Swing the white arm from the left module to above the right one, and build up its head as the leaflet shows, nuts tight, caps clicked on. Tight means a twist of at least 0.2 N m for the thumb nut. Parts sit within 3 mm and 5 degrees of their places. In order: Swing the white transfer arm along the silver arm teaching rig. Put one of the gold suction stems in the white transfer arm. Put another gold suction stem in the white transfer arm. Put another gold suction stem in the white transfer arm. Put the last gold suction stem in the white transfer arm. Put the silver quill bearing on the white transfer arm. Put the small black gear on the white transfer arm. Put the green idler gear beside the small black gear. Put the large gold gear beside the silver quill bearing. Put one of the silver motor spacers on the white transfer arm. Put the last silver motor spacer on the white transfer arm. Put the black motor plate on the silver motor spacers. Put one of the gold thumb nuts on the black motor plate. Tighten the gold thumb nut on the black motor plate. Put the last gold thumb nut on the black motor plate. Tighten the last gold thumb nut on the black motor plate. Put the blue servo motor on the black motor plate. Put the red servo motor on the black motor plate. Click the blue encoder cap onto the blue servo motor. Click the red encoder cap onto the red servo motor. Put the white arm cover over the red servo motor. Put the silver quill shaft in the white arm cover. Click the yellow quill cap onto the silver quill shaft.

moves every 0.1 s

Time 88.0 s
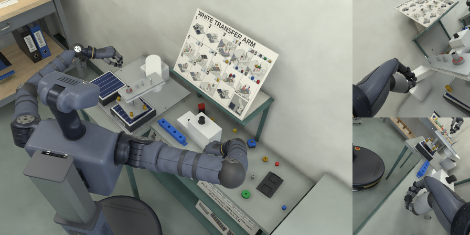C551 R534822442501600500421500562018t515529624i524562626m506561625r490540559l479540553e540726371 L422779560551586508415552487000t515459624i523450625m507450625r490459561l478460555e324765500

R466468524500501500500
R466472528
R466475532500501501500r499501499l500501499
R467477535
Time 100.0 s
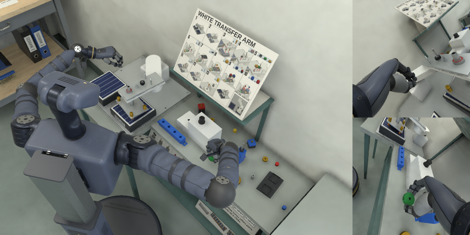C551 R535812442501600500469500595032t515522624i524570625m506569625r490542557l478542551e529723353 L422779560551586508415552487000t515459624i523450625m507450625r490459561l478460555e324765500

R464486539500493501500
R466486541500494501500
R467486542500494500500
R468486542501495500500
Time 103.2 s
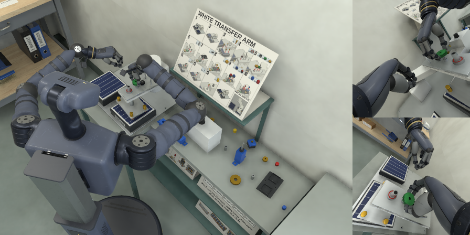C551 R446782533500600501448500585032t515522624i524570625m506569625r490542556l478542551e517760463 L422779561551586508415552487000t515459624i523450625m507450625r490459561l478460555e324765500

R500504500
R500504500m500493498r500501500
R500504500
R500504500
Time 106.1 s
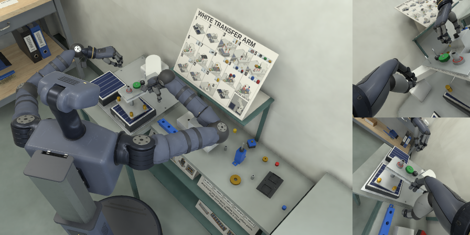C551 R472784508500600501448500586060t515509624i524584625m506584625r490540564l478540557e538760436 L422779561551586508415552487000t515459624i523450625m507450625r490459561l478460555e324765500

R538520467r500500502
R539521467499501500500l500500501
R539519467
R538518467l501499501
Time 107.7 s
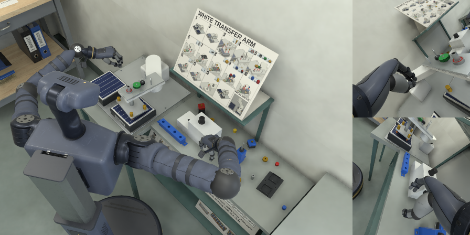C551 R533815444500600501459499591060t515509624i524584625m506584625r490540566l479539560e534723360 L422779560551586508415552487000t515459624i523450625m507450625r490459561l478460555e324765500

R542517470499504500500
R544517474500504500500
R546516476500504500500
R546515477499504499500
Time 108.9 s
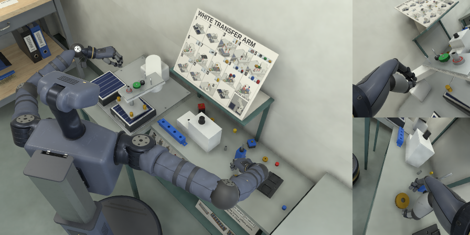C551 R566830425500600500469500595060t515509624i524584625m506584625r490540566l479539560e534734357 L422779561551586508415552487000t515459624i523450625m507450625r490459561l478460555e324765500

R496518497
R496520498
R498516498t500505500i500496500m500496500
R499508499i500495500m500495500
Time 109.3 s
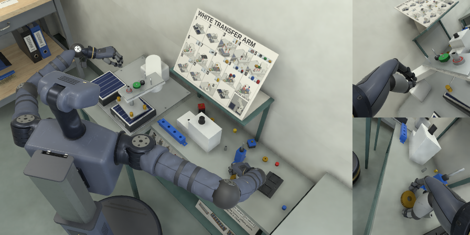C551 R565837424500600500469500595056t515511624i524582625m506582625r490540566l479539560e535737358 L422779561551586508415552487000t515459624i523450625m507450625r490459561l478460555e324765500

R500502500t500505500i500495500m500495500
Rt500504500i500495500m500495500
Rt500504500i500495500m500495500
Rt500499500i500495500m500495500
Rt499500500i500499500m500500501
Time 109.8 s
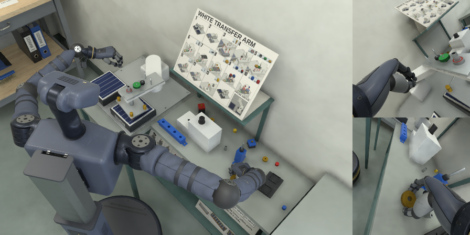C551 R565837424500600500469500595048t515513624i524576626m506576625r490540566l479539560e535738359 L422779561551586508415552487000t515459624i523450625m507450625r490459561l478460555e324765500

Rt500507499i499497499m500498499r500500499l500500499
Rt501515498i499495499m500496499r500500497l500500497
Rt501519497i499493499m500493498
Ri499492499r500500497l501500497
R499498501t501518497i499491499m500491498r500500497l501501498
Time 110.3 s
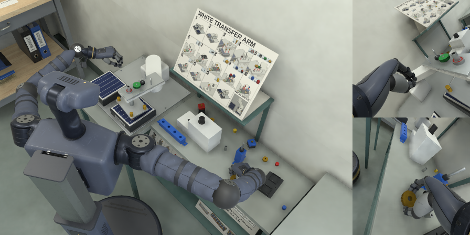C551 R565837424500600500469500595045t515516624i524576625m506576625r490540563l479539557e535738358 L422779560551586508415552487000t515459624i523450625m507450625r490459561l478460555e324765500

R495487503r500500497l501501498
R489474507500499500500r500500497l500500498
R476470514500498500500
R464472522500496500500r500501497l500500498
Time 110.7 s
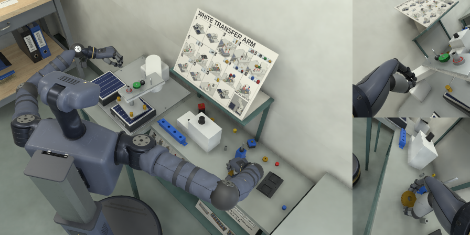C551 R560829427500600500468500595045t515516624i523576625m506576625r490540560l479540554e533733356 L423779560551586508415552487000t515459624i523450625m507450625r490459561l478460555e324765500

R458475526500496500500
R458476526500496500500
R458477525500496500500r499501498l500501499
R459477527500497500500
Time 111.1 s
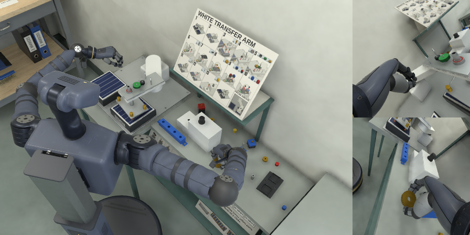C551 R542819438501600500462500592045t515516624i524576625m506576625r490541557l479540552e532726356 L422779561551586508415552487000t515459624i523450625m507450625r490459561l478460555e324765500

R460478530500497500500
R462479533500496501500r500502499l500501499
R465481536501497501500
R467482539501497500500
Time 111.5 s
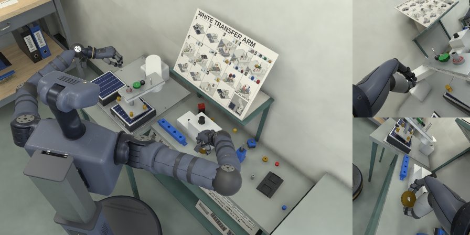C551 R526810453500600500457500590045t515516624i524576625m506576625r490543556l478542551e536722364 L422779561551586508415552487000t515459624i523450625m507450625r490459561l478460555e324765500

R468483541
R469484542500498501500
R469484542
R469484541
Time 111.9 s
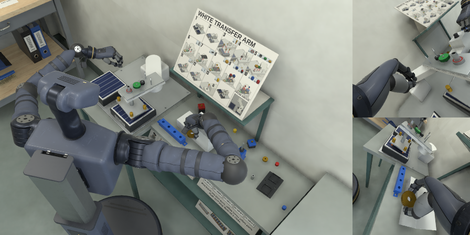C551 R513803471500600500454500589045t515516624i524576625m506576625r490543556l478542551e543731377 L422779561551586508415552487000t515459624i523450625m507450625r490459561l478460555e324765500

R466483539
R464483537
R462483535501501500500
R460483532500502500500
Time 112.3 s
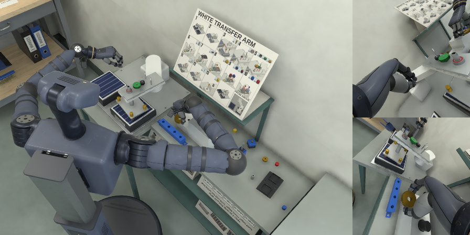C551 R498796487500600500455500589045t515516624i524576625m506576625r490543556l478542551e547748396 L422779561551586508415552487000t515459624i523450625m507450625r490459561l478460555e324765500

R457483529500502500500
R456483528501502499500
R456483528501502499500e485519560
R455483527500503500500
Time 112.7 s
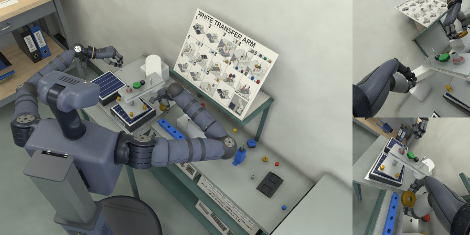C551 R479789500500600500458500591045t515516624i524576625m506576625r490543556l478542551e543761421 L422779561551586508415552487000t515459624i523450625m507450625r490459561l478460555e324765500

R455484527
R456484527500502500500
R456483526501503500500
R455482525501503500500
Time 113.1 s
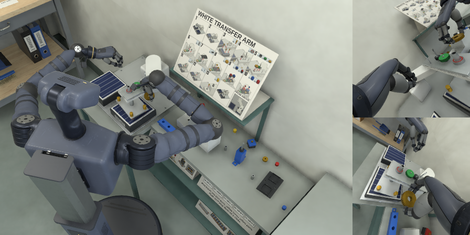C551 R461783512500600500462500592045t515516624i524576625m506576625r490543556l478542551e531763446 L422779561551586508415552487000t515459624i523450625m507450625r490459561l478460555e324765500

R455481525501502500500
R456482524500502500500
R458487521500502500500
R464494518501502500500
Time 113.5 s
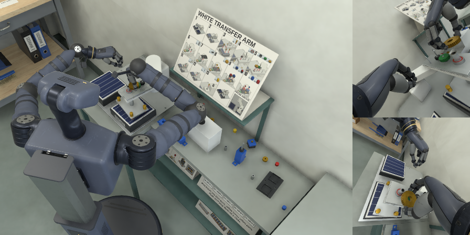C551 R442776523500600499465501594045t515516624i524576625m506576625r490543556l478542551e515760464 L422779561551586508415552487000t515459624i523450625m507450625r490459561l478460555e324765500

R478501510
R492507503e495500503
R500506500
hold
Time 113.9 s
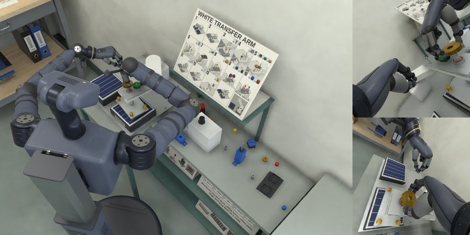C551 R436777526500600500466500594045t515516624i524576625m506576625r490543556l478542551e511760468 L422779561551586508415552487000t515459624i523450625m507450625r490459561l478460555e324765500

hold
hold
R501501498505500502500
R502504495509500504500
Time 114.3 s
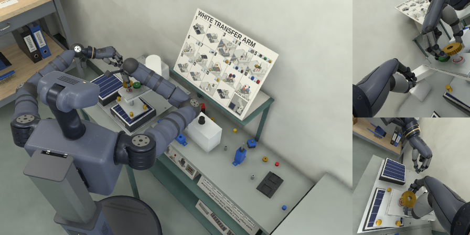C551 R436778526499600503466497594045t515516624i524576625m506576625r490543556l478542551e512761467 L422780561551586508415552487000t515459624i523450625m507450625r490459561l478460555e324765500

R502505495508500503500
R501505497505500502500
R499505500
R499505501
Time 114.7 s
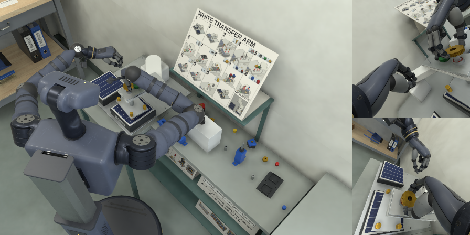C551 R436780525496599511466488593045t515516624i524576625m506576625r490543556l478542551e515765463 L422779561551586508415552487000t515459624i523450625m507450625r490459561l478460555e324765500

R499503503499500499500
R499502502498500499500
R499500502496500499500t503518498m499491498
R499501502495500498500
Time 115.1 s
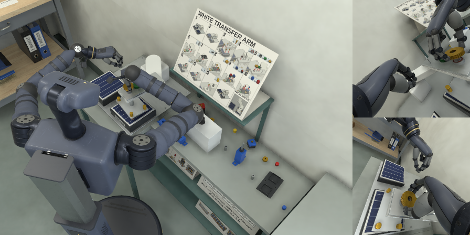C551 R436782525497600508466491594045t515515624i523575625m506575625r490543556l478542551e513764464 L423779560551586508415552487000t515459624i523450625m507450625r490459561l478460555e324765500

R499501501494500497500
R499501501494500498500t501519497i500492499m500493498
R500500500496500499500
hold
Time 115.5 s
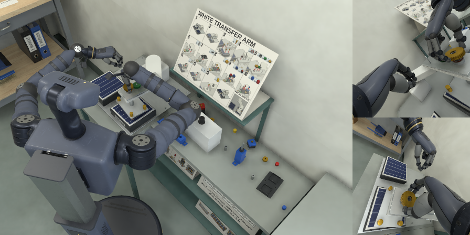C551 R436782526500600500466500594045t516516625i524575626m506575625r490543556l478542551e511763466 L422779561551586508415552487000t515459624i523450625m507450625r490459561l478460555e324765500

hold
hold
R499506500
R499512500
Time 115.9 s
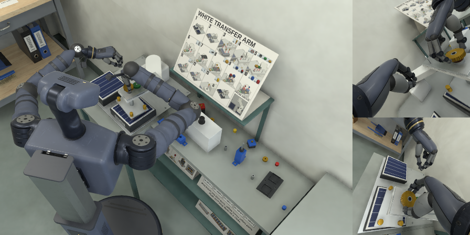C551 R436784526500600500466500594045t516516625i524575626m506575625r490543556l478542551e511763466 L422779561551586508415552487000t515459624i523450625m507450625r490459561l478460555e324765500

R500512500
R500508500
hold
hold
hold
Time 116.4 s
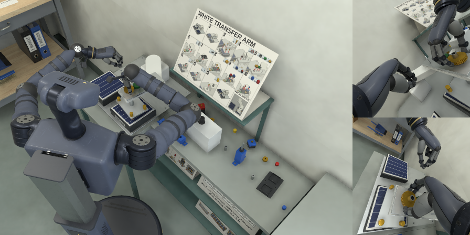C551 R436787526500600500466500594045t515515625i524575626m506576625r490543556l478542551e511765465 L422779561551586508415552487000t515459624i523450625m507450625r490459561l478460555e324765500

R500501500t501514498i499494499m500494499
Rt500505500i500498500m500498500
Rt500499500i500501500m500501500
R500499500t500498500i500502500m500502500
R503487499t500497500i500503500m500503500
R510475498500501500500t500505499i499497499m501498499r500497510l501497509
R527476493500502500500t500512499i499493499m501494499r500497509l501498507
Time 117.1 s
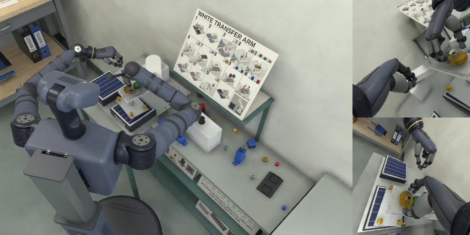C551 R438782525500600500466500594049t515514625i524577626m506578625r490542558l478540553e512763466 L422780561551586508415552487000t515459624i523450625m507450625r490459561l478460555e324765500

R543486488500504500500t501518497i499490498m500491498r500499504l500499503
R552499483500504500500t500501500i500498500m500498500r500500503l500500502
R552507480500504500500t499501501i500498501m500497501e539500460
R549512477t499499501i501498501m500498501
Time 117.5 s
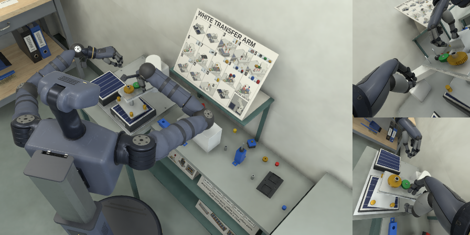C551 R458780518500600501472499596033t515523624i523571625m506572625r490540565l479539559e527762452 L423779561551586508415552487000t515459624i523450625m507450625r490459561l478460555e324765500

R546514475499502500500m500496500
R546515474499502500500t500501500i500499500m500499500
R546515473t501507498i499497499m500497499r500500499l500500499
R546514472500501500500t500502500i500498500m500497500r499500500l500500501
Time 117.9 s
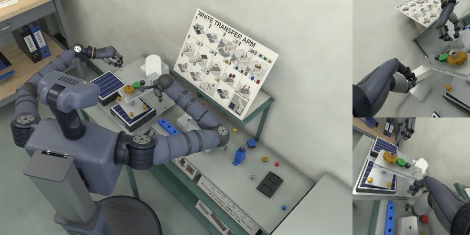C551 R478786507500600500474500597026t515527624i524567625m506568625r490540566l479539559e540762430 L422779561551586508415552487000t515459624i523450625m507450625r490459561l478460555e324765500

R546513472500501500500t500503500i500498500m500499500r500500499l501500500
R546512472500502500500t500507498i500496499m500497499r500500498l501501498
R546511471t499500500i500499500m500499500r501500500l501500500
R545509469499502500500t500505499i500498499m500497499r500500499l500500499
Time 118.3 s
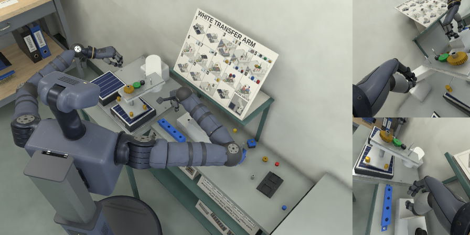C551 R497791494500600501476499597017t515532623i523564624m506565624r490540565l479539558e547753403 L422779561551586508415552487000t515459624i523450625m507450625r490459561l478460555e324765500

R544507468499503500500t500498501i500501501m500501501r500500501l500500501
R543506466500505500500t500496501i500502501r500500501l500500501
R543505465500507500500
R542504464500509500500e484459457
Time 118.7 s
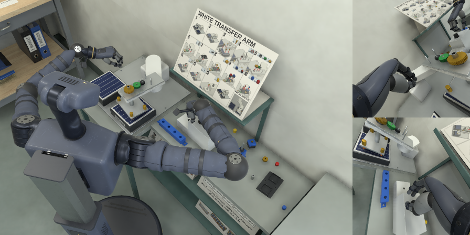C551 R516794480500600500483500599022t515529624i524565625m506566625r490540566l479539559e544734380 L422779561551586508415552487000t515459624i523450625m507450625r490459561l478460555e324765500

R542504465500511500500
R543505466500513500500
R545508468499515500500
R546514475499517500500
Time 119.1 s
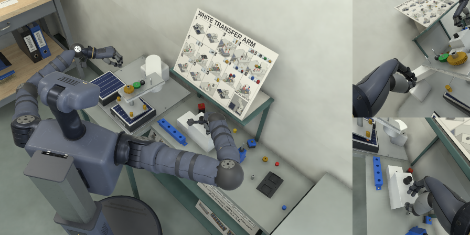C551 R534796465500600500502500600023t515528624i524566626m506566625r490540566l479539559e536720366 L422779560551586508415552487000t515459624i523450625m507450625r490459561l478460555e324765500

R546521483500518500500
R543531493500518500500
R537539502500518499500e512518513
R529545509499518499500
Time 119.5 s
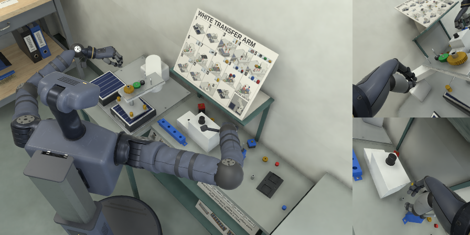C551 R552809460500600500528500596023t515528624i524566626m506566625r490540566l479539559e537722368 L422779560551586508415552487000t515459624i523450625m507450625r490459561l478460555e324765500

R521546514500516499500
R512542515500512499500
R505534513500508499500
R501519508
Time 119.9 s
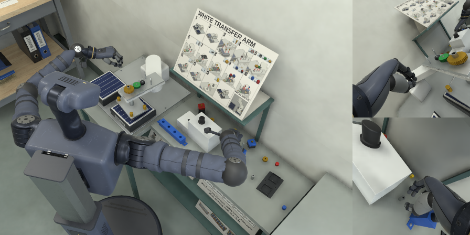C551 R559827465500600500545500589023t515528624i524566626m506566625r490540566l479539559e543734377 L422779561551586508415552487000t515459624i523450625m507450625r490459561l478460555e324765500

R500506503
R500500500500501500500
hold
hold
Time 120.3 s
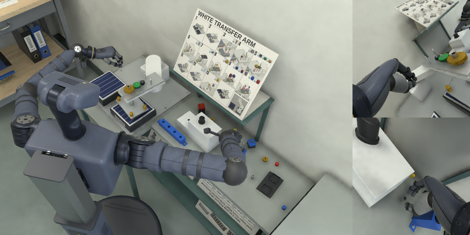C551 R559828466500600500547500588023t515528624i524566626m506566625r490540566l479539559e544735378 L422779560551586508415552487000t515459624i523450625m507450625r490459561l478460555e324765500

R496508503
R493516504
R495520502
R499518500t500504500i500495500m500496500
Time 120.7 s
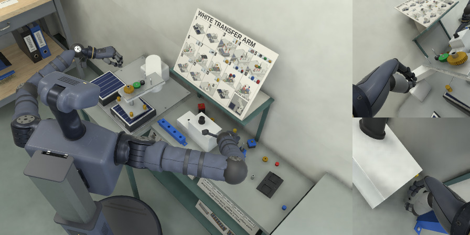C551 R557834467500600500547500588023t515528624i524566626m506566625r490540566l479539559e545738381 L422779561551586508415552487000t515459624i523450625m507450625r490459561l478460555e324765500

R500511500
Rt500504500i500494500m500495500
Rt500503500i500494500m500495500
Rt500503500i500494500m500495500
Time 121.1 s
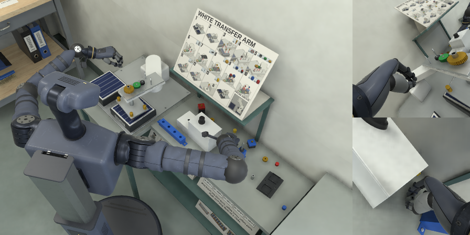C551 R557837467500600500547500588013t515532624i524559626m506560625r490540566l479539559e545740382 L422779561551586508415552487000t515459624i523450625m507450625r490459561l478460555e324765500

Rt500503500i500494499m500495500
Rt500499500i500498499m500495500
Rt500502499i500498499m500499499
Rt501508498i499497499m500498498r500500499l500500499
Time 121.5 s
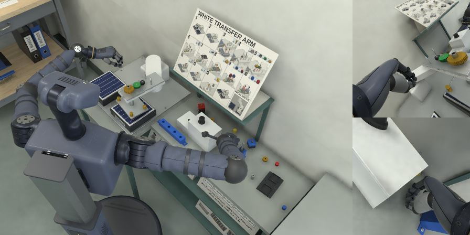C551 R557837467500600500547500588009t515532624i524555625m506556625r490540566l479539559e545740382 L422779561551586508415552487000t515459624i523450625m507450625r490459561l478460555e324765500

Rt501512497i499496499m500498498r500500497l500500497
Ri499495499
R500497499i499494498m500496498r500500497l501500497
R500484498500498500500t500508498r500500497l501501498
